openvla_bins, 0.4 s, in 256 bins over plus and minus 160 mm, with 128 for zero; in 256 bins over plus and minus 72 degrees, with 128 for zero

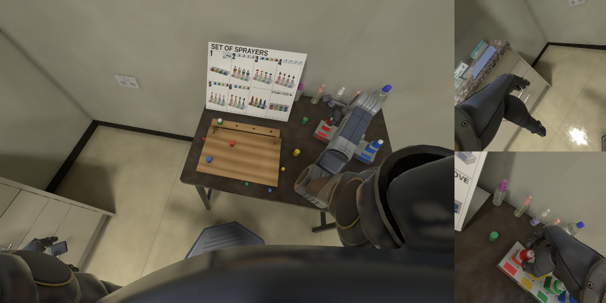R 456 -139 802, 0 48 88, 41 -80 44, 32, tips 15 23 124, 23 70 125, 6 70 125, -10 40 64, -22 39 59. L -452 285 504, 0 47 88, 79 54 -29, 96, tips 15 12 123, 21 -106 124, 4 -106 125, -13 -107 122, -28 -104 102. Base. Camera 744, 0 -47 -88

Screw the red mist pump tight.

129 128 128 129 96 68 67 128 134 128 128 124 128 128 122 128 128 128 130 128 127 129 128 128 128 128 128 128 255 128 128 128 128 128 128 128 128 128 128 128 128 128 128 128 128 128 128
